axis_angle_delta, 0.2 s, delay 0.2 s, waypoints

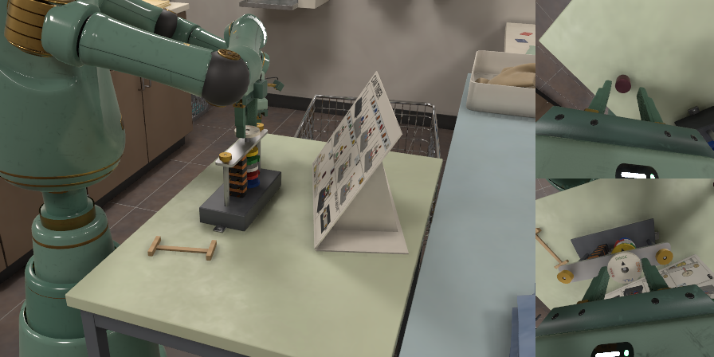R 424 -60 181, 0 0 -100, 55 83 0, 57. L 496 213 48, 0 0 -100, 14 -99 0, 46. Base. Camera 189 -1278 662, 20 87 -44, 97 -23 0

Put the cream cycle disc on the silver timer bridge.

right position: 0.0 0.0 -0.7; rotation: 0.20 -0.97 -0.12 0.1; gripper: 4.5
left position: 0.1 0.0 0.0; rotation: 0.03 -0.10 -0.99 0.5
base: 0.0 0.0 0.0
